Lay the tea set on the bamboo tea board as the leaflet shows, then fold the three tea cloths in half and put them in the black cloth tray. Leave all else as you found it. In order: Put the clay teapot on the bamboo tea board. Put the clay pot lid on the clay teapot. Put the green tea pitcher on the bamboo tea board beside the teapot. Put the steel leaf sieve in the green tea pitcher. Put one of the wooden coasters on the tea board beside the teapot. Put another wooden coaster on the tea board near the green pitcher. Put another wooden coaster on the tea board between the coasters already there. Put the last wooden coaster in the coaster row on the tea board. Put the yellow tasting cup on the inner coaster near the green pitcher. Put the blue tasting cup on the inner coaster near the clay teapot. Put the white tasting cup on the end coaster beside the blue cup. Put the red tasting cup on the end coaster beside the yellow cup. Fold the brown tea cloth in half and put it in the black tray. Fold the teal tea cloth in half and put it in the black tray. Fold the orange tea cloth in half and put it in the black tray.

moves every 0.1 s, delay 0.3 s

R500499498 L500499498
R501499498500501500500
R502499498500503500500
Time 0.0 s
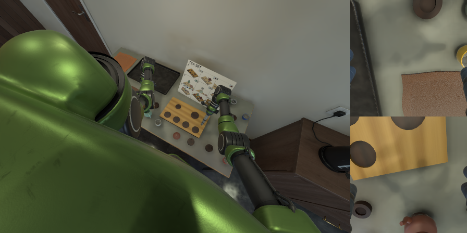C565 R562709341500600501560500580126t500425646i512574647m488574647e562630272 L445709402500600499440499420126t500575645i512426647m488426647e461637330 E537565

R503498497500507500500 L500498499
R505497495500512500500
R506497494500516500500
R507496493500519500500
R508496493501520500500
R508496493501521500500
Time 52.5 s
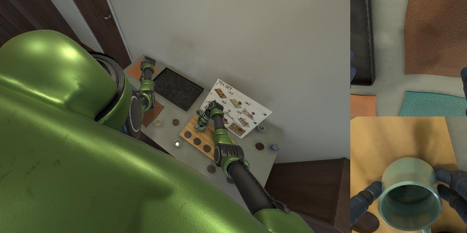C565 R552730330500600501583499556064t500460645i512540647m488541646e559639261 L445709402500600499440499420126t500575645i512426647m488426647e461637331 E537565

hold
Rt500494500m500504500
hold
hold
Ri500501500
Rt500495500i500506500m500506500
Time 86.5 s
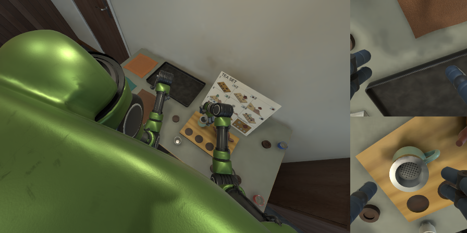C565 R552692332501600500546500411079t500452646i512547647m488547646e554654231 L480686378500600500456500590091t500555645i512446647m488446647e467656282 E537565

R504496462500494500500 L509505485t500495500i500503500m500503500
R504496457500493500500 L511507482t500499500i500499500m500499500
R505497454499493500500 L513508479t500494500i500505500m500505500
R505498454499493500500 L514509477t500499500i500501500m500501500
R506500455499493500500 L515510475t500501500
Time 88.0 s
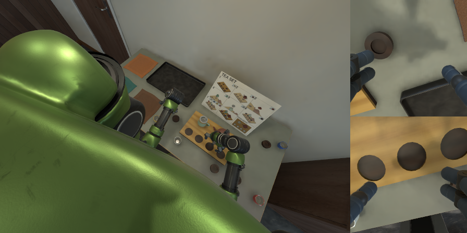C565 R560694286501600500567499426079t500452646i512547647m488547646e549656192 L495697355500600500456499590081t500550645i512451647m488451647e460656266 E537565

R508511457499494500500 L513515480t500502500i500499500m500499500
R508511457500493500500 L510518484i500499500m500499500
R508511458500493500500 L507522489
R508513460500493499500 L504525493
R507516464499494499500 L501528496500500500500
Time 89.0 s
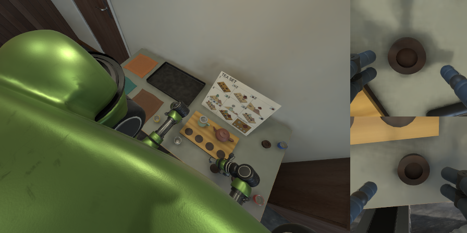C565 R567706253501600500579499439079t500452646i512547647m488547646e527647175 L502713344499600500456499590079t500549646i512452647m488452647e454655262 E537565

R500520500 L500508500
R500511500
L500502500
hold
hold
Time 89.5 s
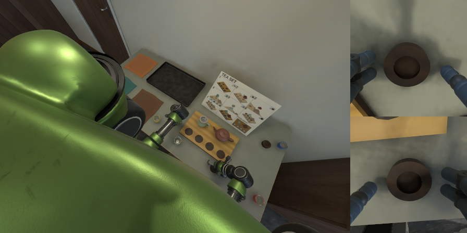C565 R567719252501600500580500440079t500452646i512547647m488547646e526648177 L502719344499600500456499590079t500549646i512452647m488452647e454655262 E537565

hold
hold
hold
R499500500
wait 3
R500501500t500504500i500496500m500495500 L500499500t500496500i500504500m500504500
R500502500t500503500i500498500m500497500 Lt500495500i500505500m500505500
Rt500507500i500495500m500494500 Lt500495500i500505500m500505500
Ri500495500m500495500 L500500500t500495500i500505500m500505500
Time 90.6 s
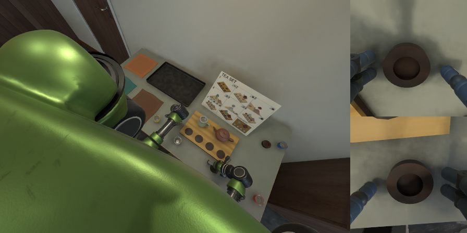C565 R567720252501600500580499440079t500452646i512547647m488547646e526648177 L502720344499600500456499590079t500549646i512452647m488452647e455655262 E537565

Rt500505500i500495500m500495500 Lt500495500i500505500m500505500
Rt500503500i500495500 L500500500t500498500i500502500m500502500
Rt500504500i500497500m500497500 Lt500494500i500504500m500504500
Ri500497500m500497500 Lt500498500i500501500m500501500
Rt500505500i500495500m500495500 Lt500495500i500504500m500504500
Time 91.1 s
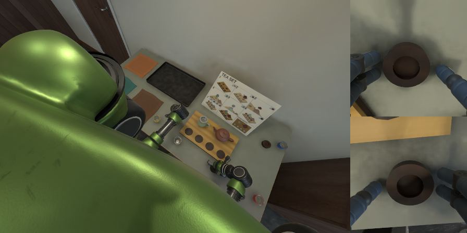C565 R567720252501600500580499440066t500458646i512542647m488541646e527648177 L502720344499600500456499590066t500542646i512459647m488459647e455656262 E537565

Rt500505500i500495500m500495500 Lt500495500i500505500m500505500
Rt500505500i500495500m500495500
Rt500505500i500495500m500495500 Lt500495500i500505500m500505500
Rt500500499i500495500m500501500 Lt500499500i500505500m500505500
Rt500502500i500499500m500499500 Lt500497500i500502500m500502500
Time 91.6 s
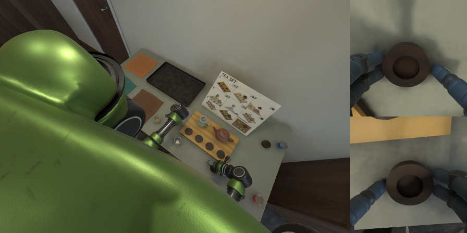C565 R567720252501600500580499440055t500464646i512536647m488536646e527648177 L502720344499600500456499590057t500537646i512463647m488463647e455656262 E537565

Rt500506499i500497500m500496500 Lt500493498i500504499m500504499
Rt500511498i500494499m500493499 Lt500489498i500506499m500506499
Rt500511498i500493499m500492499 Li500507499m500507499
R500500499t500511498i500492498m500491499 Lt500490498i500508499m500508499
Ri500491498 Li500509499m500509499
hold
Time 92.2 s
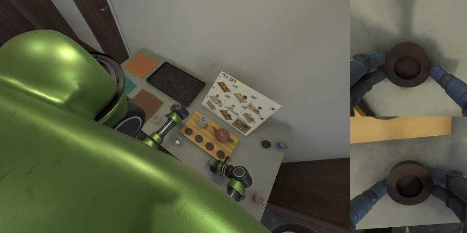C565 R567720252501600500580499440051t500466645i512534647m488535647e527648177 L503720344499600500456499590050t500533645i512465647m488466647e455656262 E537565

hold
R499499500 L500497500
R499497500 L500495500
R500493500 L500489500
R500489499 L500484500
R501484499 L501479498
R501481500 L502477496
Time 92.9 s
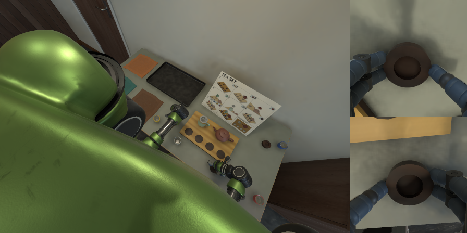C565 R567720252501600500580499440050t500467645i512533647m488534647e527648177 L503719344499600500456499590050t500533645i512466647m488466647e455656262 E537565

R502480503 L506479491
R504481506500501500500 L511484486
R507486511 L515491481
R510490515 L519495478
R512494519 L521498476
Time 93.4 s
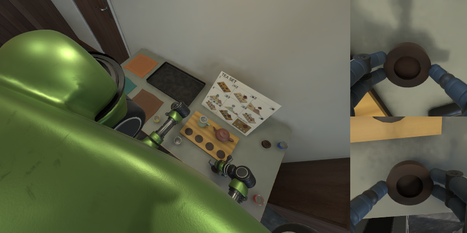C565 R568713252501600500580499440050t500467645i512533647m488534647e526647176 L504711342500600501456499590050t500533645i512466647m488466647e454655262 E537565

R513495522 L522498476
R513497523 L522498475
R513498523 L521499475
R513498523 L521499474
R513499522 L521499475
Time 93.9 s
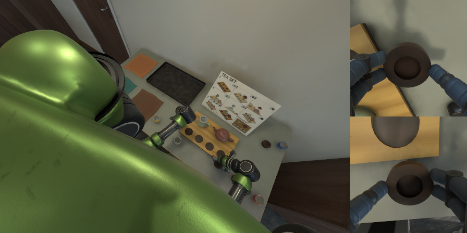C565 R572709260501600500579499439050t500467645i512533647m488534647e531650181 L512709333499600501456499590050t500533645i512466647m488466647e452655264 E537565

R513499522 L521498475
R512500521 L521498475
R511502518 L520500477
R508505514 L517503479
R505507509 L513507484
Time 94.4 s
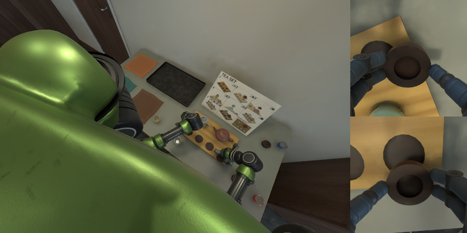C565 R578709269501600500579499439050t500467645i512533647m488534647e538654189 L521708323499600501456499590050t500533645i512466647m488466647e452656267 E537565

R503508505 L508510489
R501507502 L504510494
R500506500 L501507497
L500504499
hold
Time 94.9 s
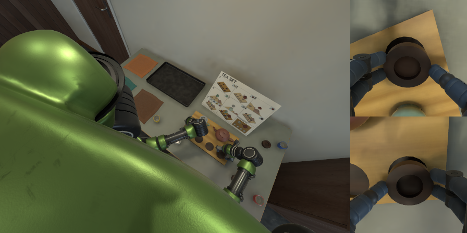C565 R580712274501600500579499439050t500467645i512533647m488534647e543655194 L527711316499600501456499590050t500533645i512466647m488466647e454656270 E537565

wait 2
L499499499
R498500500 L498499499
R497500500 L497500498
hold
R498500499
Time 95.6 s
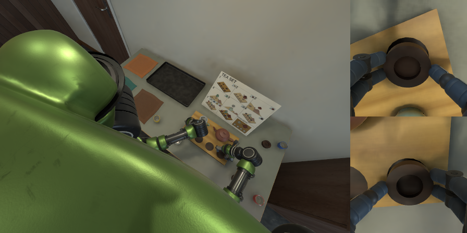C565 R581713274501600500579499439050t500467645i512533647m488534647e543655194 L527712316499600500456499590050t500533645i512466647m488466647e454656270 E537565

R499501499 L500501499
R499502499 L500502499
R499503499 L500503499
R499503499 L500503499
R499503499 L499503499
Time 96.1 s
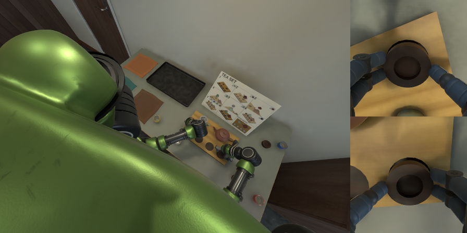C565 R580713274501600500579499439050t500467645i512533647m488534647e543655194 L527713315499600500456499590050t500533645i512466647m488466647e453656270 E537565

R499503500 L499503499
R499503500 L499503500
R500502500
R500502500 L500502500
hold
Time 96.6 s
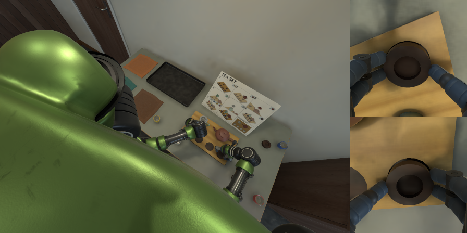C565 R580715274501600500579499439050t500467645i512533647m488534647e543655194 L527714315499600500456499590050t500533645i512466647m488466647e453656270 E537565

R499501499 L499501499
hold
R499501499 L499500499
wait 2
Rt500507499i500494499m500493499 Lt500493499i500506499m500507499
Rt500502500i500498500m500498500 Lt500498500i500502500m500502500
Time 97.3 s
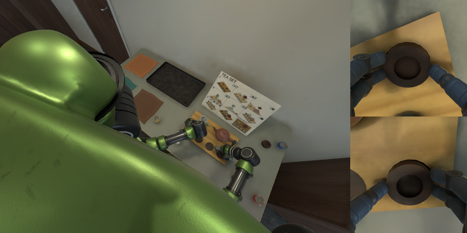C565 R580716274501600500579499439050t500467645i512533647m488534647e543655194 L527715315499600500456499590050t500533645i512466647m488466647e453656270 E537565

Rt500499500i500501500m500501500 Lt500501500i500499500m500499500
Rt500498500i500502500m500502500 Lt500502500i500498500m500498500
Rt500497500i500504500m500504500 Lt500503500i500497500m500497500
Ri500503500m500503500
Rm500503500
Ri500502500 Lt500502500
R500500499t500495500i500506500m500506500 Lt500505500i500497500m500497500
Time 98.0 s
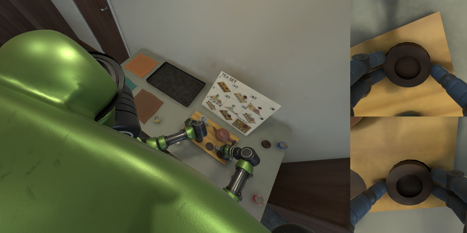C565 R580716274501600500579499439053t500465645i512534647m488535647e543655194 L527715315499600500456499590054t500535645i512464647m488464647e453656270 E537565

Rt500493500i500507500m500507500 Li500496500m500496500
Rt500493500i500507500m500507500
Rt500497500i500506500m500506500
Rt500496500i500508500m500508500 Lt500504500i500496500m500496500
Ri500508500m500507500 L499498499t500505500i500496500m500496500
R500499500m500506500 Lt500504500
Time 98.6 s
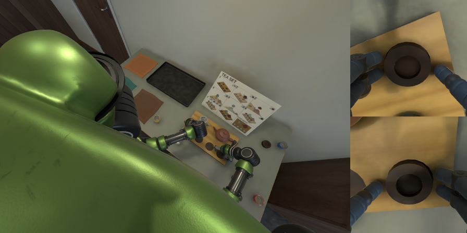C565 R580716274501600500579499439067t500457645i512541646m488542646e543655194 L527715315499600500456499590064t500541645i512460647m488460647e453656270 E537565

R500497500t500499500 L499496500
R500494499i500499500m500497500 L500494500
R500489499i500496500m500495500 L500489500
R499484499 L499485499
R499480500m500497500 L499481499
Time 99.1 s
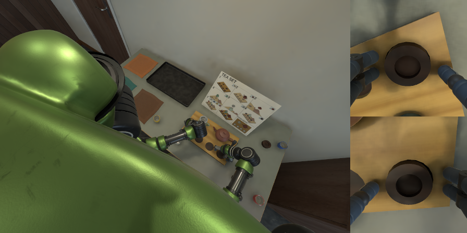C565 R580716274501600500579499439079t500454645i512549646m488550646e543655194 L527715315499600500456499590072t500546645i512456647m488456647e453656270 E537565

R499479500i500498500 L499480499
R500484500 L500484499
hold
R500497499
hold
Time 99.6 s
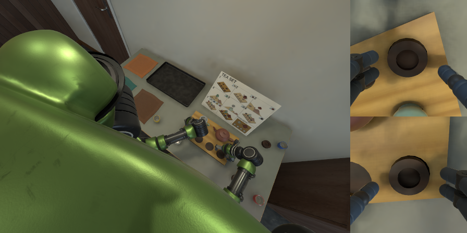C565 R580710274501600501579500439075t500454645i512546646m488546646e543655194 L527710315500600500456499590073t500546645i512456647m488456647e453656270 E537565

hold
R500500497 L497498501
R501500495500501500500 L494497503t500501500i500499500m500498500
R504499491500503500500 L488493505500499500500
R506499486500505500500 L482490508t500502500i500498500
R510499480500507500500 L475486511500498500500
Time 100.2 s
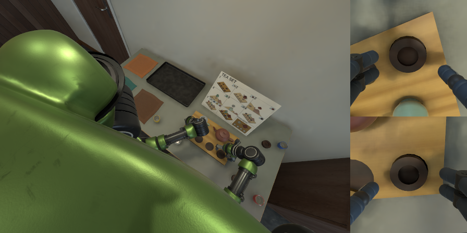C565 R580707274501600500579499439075t500454645i512545646m488546646e543655194 L527706315499600500456499590073t500546645i512456647m488456647e453656270 E537565

R513500476500509500500t500499500i500501500 L470485513500498500500t500502500i500498500m500498500
R515499472500511500500 L467485515500498500500
R515499468500512500500m500501500 L465487515500497500500
R515499466500512499500t500499500 L463490515500497500500
R515500465500512499500i500501500 L462493514500496501500
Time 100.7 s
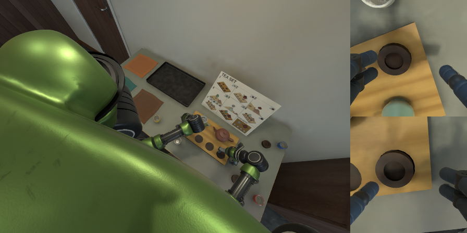C565 R583707268501600501575500433075t500454645i512545646m488546646e539655192 L519702319500600500455500589076t500547645i512454647m488454647e449655267 E537565

R515500467500512499500 L461496514501496501500
R512500476 L463497513501496501500i500499500
R507500487499505500500 L473498509
hold
hold
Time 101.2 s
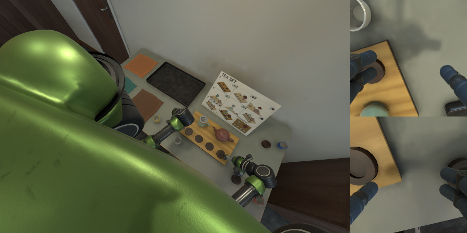C565 R590707255501600501562500422076t500453645i512546646m488546646e530653192 L504698325500600499451500587078t500548645i512453647m488453647e445653259 E537565

R500500499
L500500500500500500500
hold
hold
R501500498t500499500i500501500m500501500 L497500501500498500500
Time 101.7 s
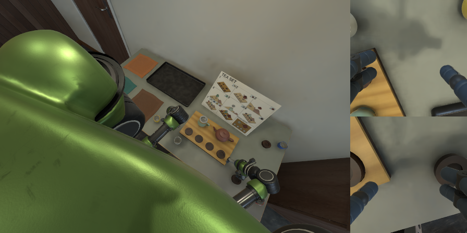C565 R592707252501600500558500419077t500453645i512546646m488546646e528652193 L497698328499600500449500586078t500548645i512453647m488453647e444652255 E537565

R502501497 L493500502500495500500
R504501493500499500500 L486499505500491500500
R506502490t500499500m500501500 L480499507500487500500
R508503484500498500500 L474499508500483500500
R511505480500498499500 L471500509500481500500
R512506477500497499500 L469500511500480500500
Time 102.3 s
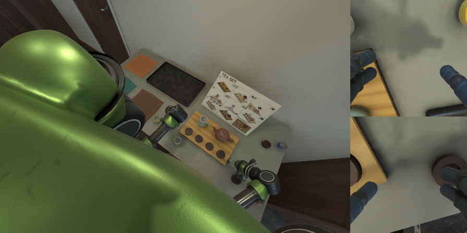C565 R593707250501600500559500419078t500452645i512547646m488547646e528653194 L495698329499600499443500582078t500548645i512453647m488453647e444652254 E537565

R513508475 L469500512501479500500
R513511476500497500500 L469499513501479501500
R512514477 L469499513500479501500
R509518482 L469500512500479501500
R505520486 L470500511500480500500
